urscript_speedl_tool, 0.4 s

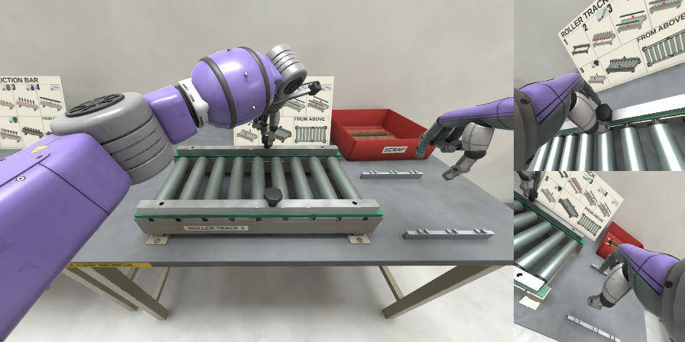R 357 202 279, 0 100 0, 0 0 100, 36, tips 15 12 124, 15 82 126, 7 44 74, -10 41 66. L 31 253 482, -1 100 0, 32 0 -95, 26, tips 15 -18 125, 15 -75 126, 6 -43 74, -10 -40 66. Base. Head 0 39. Camera 1204, 0 63 78, 100 0 0

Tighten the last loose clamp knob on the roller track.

speedl(in_tool([0.000, 0.000, 0.000, 0.00, 0.00, 0.00]), a=5) # right
rq_move(159) # right
set_thumb([0.000, 0.000, 0.000]) # right
set_index([0.000, 0.000, 0.000]) # right
set_middle([0.000, 0.000, 0.000]) # right
set_ring([0.000, 0.000, 0.000]) # right
speedl(in_tool([0.000, 0.000, 0.000, 0.00, 0.00, 0.00]), a=5) # left
rq_move(255) # left
set_thumb([0.002, -0.059, -0.015]) # left
set_index([0.008, 0.063, -0.017]) # left
set_middle([0.000, 0.001, -0.005]) # left
set_ring([0.000, 0.001, -0.005]) # left
set_base([0.000, 0.000, 0.000])
set_head([0.00, 0.00])
